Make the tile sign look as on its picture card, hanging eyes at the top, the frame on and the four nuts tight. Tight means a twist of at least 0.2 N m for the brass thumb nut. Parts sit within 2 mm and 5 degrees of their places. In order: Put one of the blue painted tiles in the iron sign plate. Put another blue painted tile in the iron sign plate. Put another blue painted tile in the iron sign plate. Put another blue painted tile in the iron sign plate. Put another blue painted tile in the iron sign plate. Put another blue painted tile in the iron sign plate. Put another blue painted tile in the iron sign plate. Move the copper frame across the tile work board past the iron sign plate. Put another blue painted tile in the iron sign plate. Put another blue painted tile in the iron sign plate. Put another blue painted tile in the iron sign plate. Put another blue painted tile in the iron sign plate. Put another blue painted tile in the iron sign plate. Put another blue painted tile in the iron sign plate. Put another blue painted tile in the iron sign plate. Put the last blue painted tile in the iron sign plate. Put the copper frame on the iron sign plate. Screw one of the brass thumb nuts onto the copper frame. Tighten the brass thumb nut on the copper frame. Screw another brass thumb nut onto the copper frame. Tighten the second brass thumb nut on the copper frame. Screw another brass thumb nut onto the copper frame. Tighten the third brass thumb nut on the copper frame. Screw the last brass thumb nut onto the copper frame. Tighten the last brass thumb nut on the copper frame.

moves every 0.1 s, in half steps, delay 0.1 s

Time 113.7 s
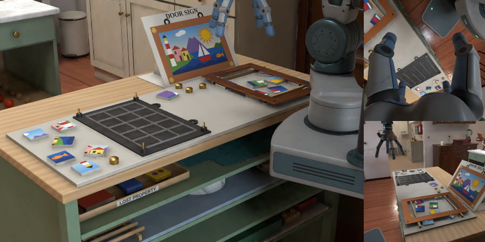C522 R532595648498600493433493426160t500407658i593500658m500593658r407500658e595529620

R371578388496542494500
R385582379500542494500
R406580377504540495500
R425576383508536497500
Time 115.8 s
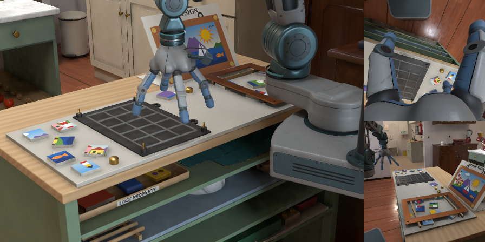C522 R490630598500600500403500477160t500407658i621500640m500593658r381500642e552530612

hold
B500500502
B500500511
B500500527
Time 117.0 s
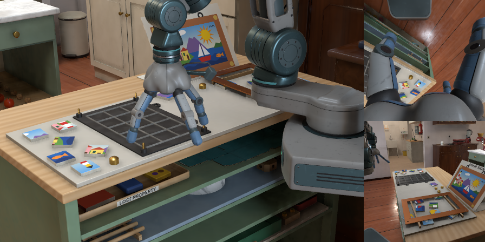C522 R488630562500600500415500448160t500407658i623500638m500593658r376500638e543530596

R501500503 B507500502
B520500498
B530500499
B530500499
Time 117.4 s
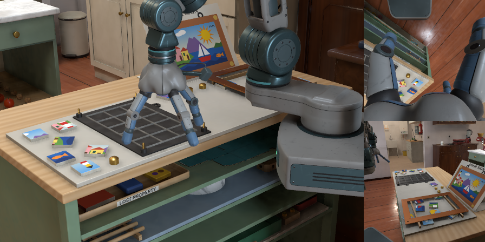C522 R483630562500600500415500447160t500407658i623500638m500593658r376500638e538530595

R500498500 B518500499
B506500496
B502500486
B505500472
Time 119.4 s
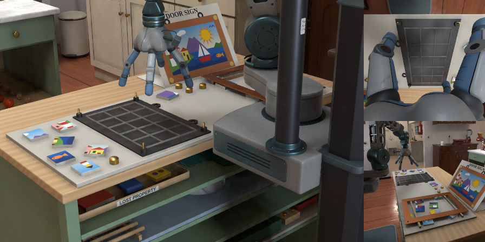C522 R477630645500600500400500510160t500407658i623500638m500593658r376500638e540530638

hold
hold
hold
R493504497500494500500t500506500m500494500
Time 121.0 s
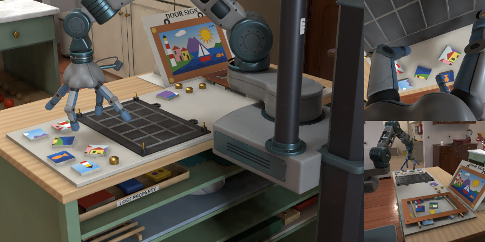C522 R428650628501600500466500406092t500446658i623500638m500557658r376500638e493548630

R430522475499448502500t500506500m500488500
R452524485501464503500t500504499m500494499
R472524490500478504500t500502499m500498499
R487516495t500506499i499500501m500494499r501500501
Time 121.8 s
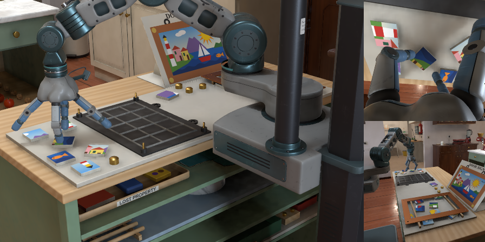C522 R414656623500600500503500400065t500458657i623500639m500542657r377500639e479560625

Ri501500499m500502500
R501512503t500507501m500495500
R500532506t500510501
R499540508t500504500
R500534506t500504500m500495500
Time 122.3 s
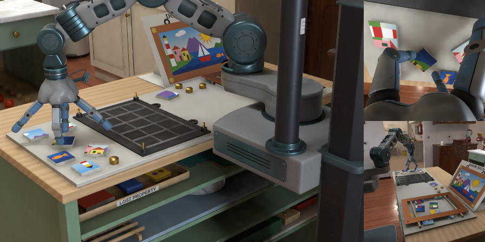C522 R414659623501600500503500400058t500462658i624500638m500540658r376500638e478561625

R502520501t500502499m500498499
Rt500506499i498500502m500493498r502500502
Rt500510497i494500505m500487496r507500506
Rt500512497i493500506m500483495
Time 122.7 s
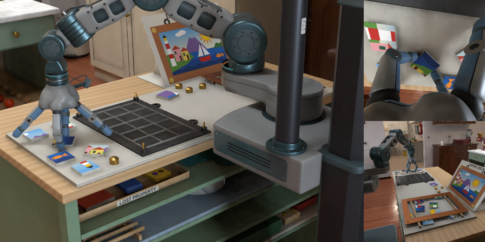C522 R414662624500600500503500400055t500465657i624500638m500538657r376500638e477563626

Rt500511497i493500505r507500506
Rt500510497i493500505m500487496r507500505
R502510496t500509498i493500505m500489497r507500505
R502506496t500508498i493500505m500490497r507500505
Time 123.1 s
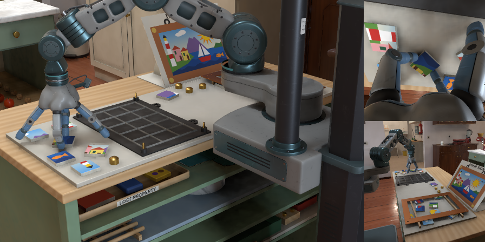C522 R414663625500600500502500400050t500466657i616500645m500535657r384500645e477563626

R502504496i493500505m500491498r507500505
R502500496t500507498i493500504m500492498r507500505
R502490496i493500504r506500504
R501476498i492500504r503500502
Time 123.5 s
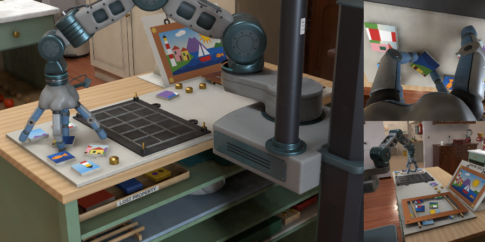C522 R414662624500600500503500400050t500466657i608500650m500536657r392500651e477563626

R503462503500506500500t500506499m500492498
R507456509500516500500i495500503r499500499
R512456514500530500500i496500502
R518462520500546500500t500505498i497500502
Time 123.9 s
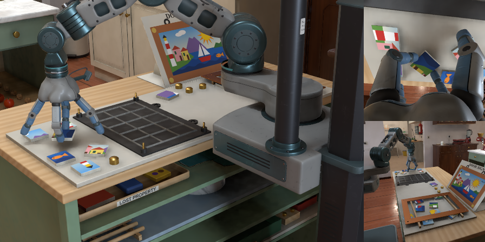C522 R414656625500600500498500400050t500467657i600500654m500537657r395500653e479559626

R525478528500564500500m500491497r503500501
R530492536500576500500
R535500541500586500500r505500502e526486526
R537500541500592500500r505500503
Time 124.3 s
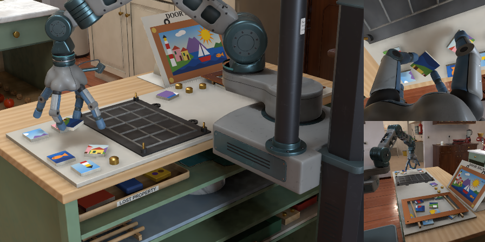C522 R419651630500600500456500410050t500467657i598500656m500536657r397500653e484554629

R539500542498594499500
R537498541498592499500
R536500543498592499500
R538498544500594500500
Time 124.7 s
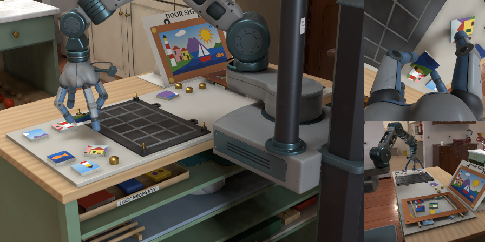C522 R427651639500600500410500457050t500467657i598500656m500536657r401500656e490550634

R538498544501594498500
R537500541501592498500
R535500541500588500500
R533500540500584500500
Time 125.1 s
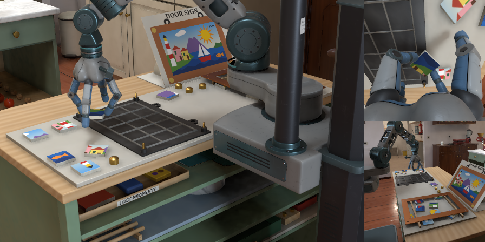C522 R435651648500600500403500524050t500467657i598500656m500536657r402500656e495546638

R529502534498572499500
R524506525498556499500
R517516516500538500500
R510524508500522500500
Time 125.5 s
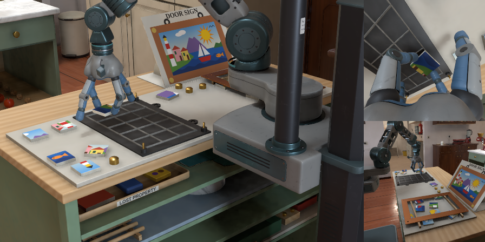C522 R441652655500600499428500569050t500467657i598500656m500536657r402500656e498544641

R503524503501510498500
R501518503
hold
R502502501
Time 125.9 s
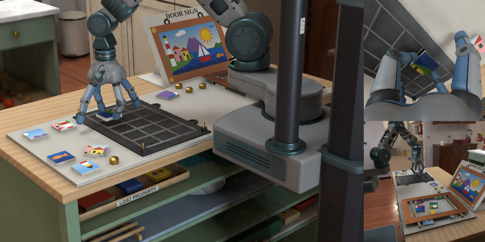C522 R442656656501600500436501577050t500467657i598500656m500536657r402500656e496546642

R500500500
hold
hold
R504512502499502502500t500504499i501500499m500493498r499500499
R505522504i503500499m500494498r497500498
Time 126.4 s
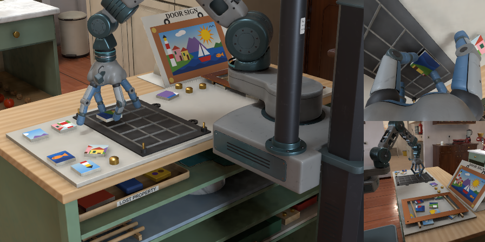C522 R442657656501600500436501577050t500467657i598500656m500536657r402500656e496546642

R505522504t500503499i505500498m500495498r496500497
R502514501i506500497r495500497
R503510499i506500497r494500497
R500508500t500502499i505500497m500496499r495500497
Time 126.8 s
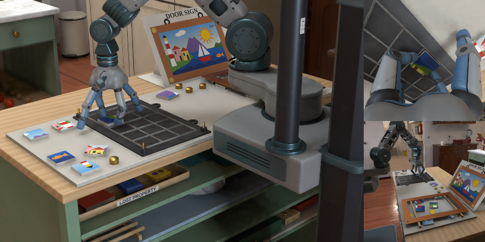C522 R443661657500600499436500577051t500467657i602500654m500537657r398500653e495547643

R500504500i505500497r495500497
Ri504500497r496500497
Ri504500497r496500498
hold
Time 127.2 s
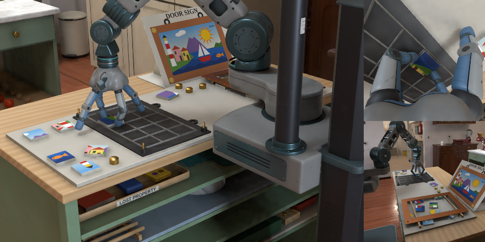C522 R443661657500600500436500577051t500466657i608500650m500537657r392500650e495548643

hold
Rt500501500m500498500
Rt500501500i499500501m500501500r501500500
Rt500498500m500502500
Rt500495500m500504500
Rt500491500i503500498m500507500r496500498
Rt500490501i509500494m500508501r491500494
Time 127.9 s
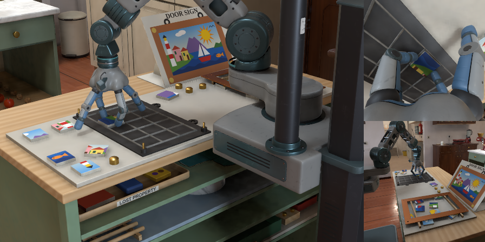C522 R443661657500600500436500577054t500465657i609500649m500538657r391500649e495548643

Rt500490501i511500492m500509501r489500492
Rt500492501i510500492m500508501r492500493
R500496500i507500494r494500495
R500486500m500504501r495500496
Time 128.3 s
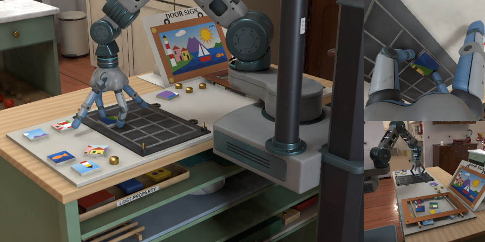C522 R443661657500600499436500577069t500456657i619500642m500544657r380500642e495548643

R500472494500498500500t500505499i502500498m500493499r498500498
R500460485500492500500t500514497i498500502m500480495r502500501
R497458464500484500500t500503499i501500499m500495499r499500499
R496466442501472498500t500509498i497500502m500486496r503500503
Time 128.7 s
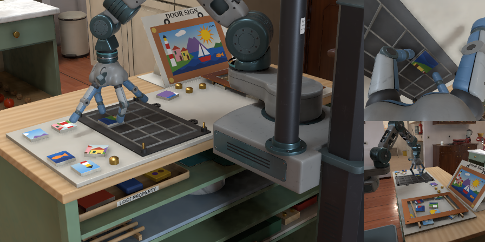C522 R443656656500600500435500576063t500458656i623500639m500541656r378500639e497545642

R494478415501460498500t500495502i502500498m500508503r498500498
R491488390500448500500m500507502
R490496377500442500500
R489500374500440500500
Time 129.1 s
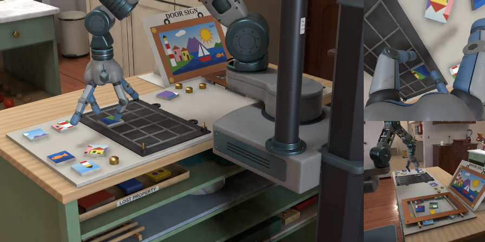C522 R442651639500600500417500555060t500459657i623500639m500539657r377500639e499542633

R489506385500444500500t500499500
R491512406500454500500
R494520430500466500500
R497526455498478499500e485518483
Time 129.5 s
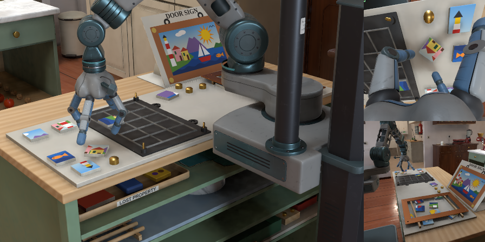C522 R439652615500600500402500518067t500457657i624500638m500543657r376500639e496542622

R499524476498488499500
hold
R499502497
hold
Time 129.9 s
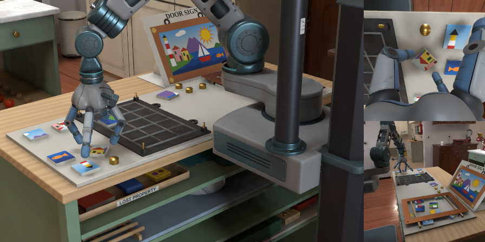C522 R439656609500600500400500507067t500457657i624500638m500543657r376500639e493544619

hold
R501520503500502500500t500505500m500496500
R500540504
R501542503500502500500t500505500m500496500
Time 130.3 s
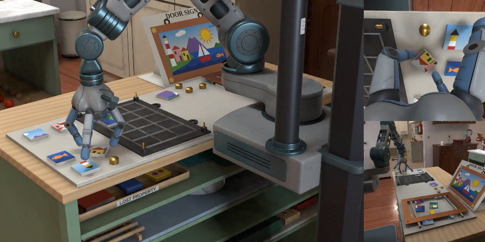C522 R439659609500600500400500508063t500459657i624500638m500541657r376500639e492545619

R499528502t500505500m500496500
R502514501t500505500m500496500
R500514500
hold
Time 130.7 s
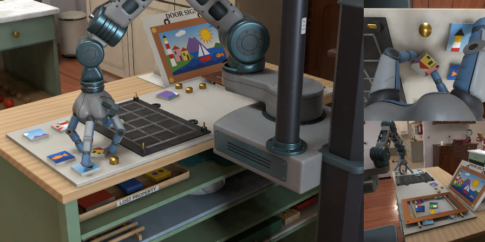C522 R439662609500600500400500509058t500462657i624500638m500540657r376500639e490547619

hold
R500510500m500495500
R500508500t500501500m500499500
R499506502t500505498i498500502m500493498r501500500
R499502502t500509497i493500506m500488496r504500504
R499492502t500510497m500487496r507500506
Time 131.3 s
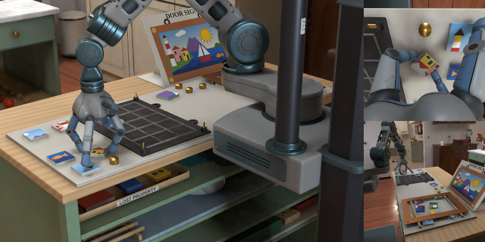C522 R439662609500600500400500509058t500462658i624500638m500539657r377500639e490547619

R503476503t500504499i493500506m500492498r507500505
R503462508500504500500t500504499i493500505r507500505
R505456519500508500500i493500505r507500505
R511458541500516500500i493500505r507500505
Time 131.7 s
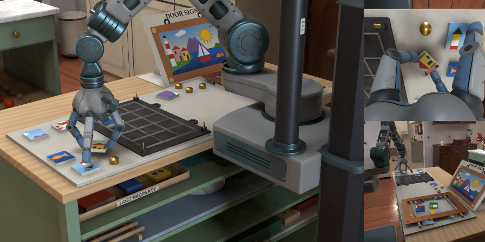C522 R439658610500600500400500510051t500466656i616500645m500536656r384500645e492545619

R517464563500526500500t500505499i493500505r507500505
R524478588500536500500i493500505r507500505
R528492605500542500500r507500504
R533498620500546500500i498500501m500492498r507500504
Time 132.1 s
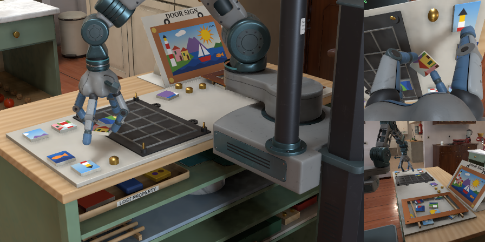C522 R442651622500600500404500527050t500466657i607500651m500536657r392500650e499541626

R535500625500548500500i501500499
R534500622500548500500r505500502
R531502613501546498500i499500501r504500502
R528504596501538498500i497500502r504500502
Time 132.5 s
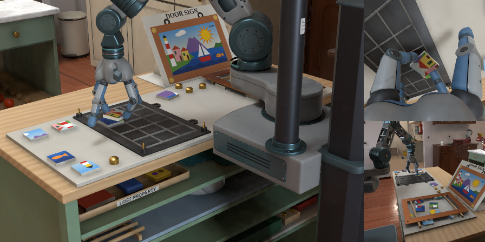C522 R449651648500600500418500558050t500466657i606500652m500536657r399500654e505540638

R523506576502530501500
R514514551502522501500i502500499
R509524532500514500500i502500499
R503524514
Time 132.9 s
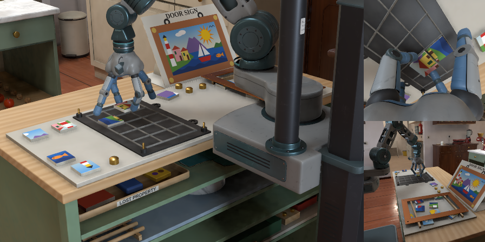C522 R454653664500600500434500575050t500466657i604500653m500536657r403500656e507541646

R500516504i503500498
R500506500
hold
hold
